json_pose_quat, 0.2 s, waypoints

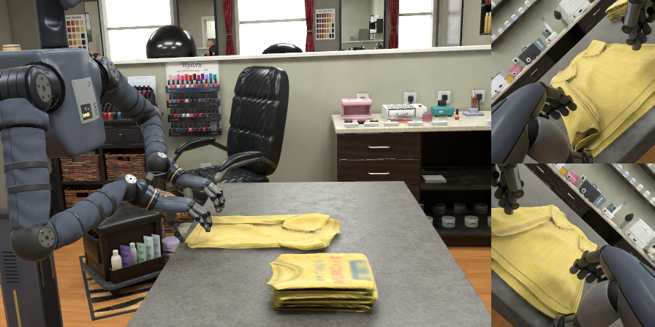R 387 0 37, 37 6 -93, 91 19 37, 63, tips 15 8 124, 21 86 126, 4 86 125, -12 86 122, -27 88 109. L 392 177 36, 37 -8 -93, -89 25 -38, 63, tips 15 -8 124, 21 -86 126, 4 -85 126, -12 -87 122, -27 -87 109. Base. Camera 702 -1343 543, -12 97 -23, 99 11 -4
{"right": {"position": [0.387, 0.000, 0.037], "rotation": [0.127, 0.619, 0.762, 0.141], "gripper": 0.063, "thumb": [0.015, 0.008, 0.124], "index": [0.021, 0.086, 0.126], "middle": [0.004, 0.086, 0.125], "ring": [-0.012, 0.086, 0.122], "little": [-0.027, 0.088, 0.109]}, "left": {"position": [0.392, 0.177, 0.036], "rotation": [0.124, -0.596, 0.780, -0.146], "gripper": 0.063, "thumb": [0.015, -0.008, 0.124], "index": [0.021, -0.086, 0.126], "middle": [0.004, -0.085, 0.126], "ring": [-0.012, -0.087, 0.122], "little": [-0.027, -0.087, 0.109]}, "base": [0.000, 0.000, 0.000]}

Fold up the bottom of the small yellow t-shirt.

{"right": {"position": [0.388, -0.001, 0.036], "rotation": [0.083, 0.640, 0.758, 0.100], "gripper": 0.064, "thumb": [0.015, 0.007, 0.124], "index": [0.021, 0.087, 0.126], "ring": [-0.012, 0.087, 0.122], "little": [-0.027, 0.089, 0.109]}, "left": {"position": [0.392, 0.175, 0.037], "rotation": [0.077, -0.617, 0.776, -0.103], "gripper": 0.064, "thumb": [0.015, -0.007, 0.124], "middle": [0.004, -0.086, 0.126], "little": [-0.028, -0.088, 0.109]}, "base": [0.000, 0.000, 0.001]}
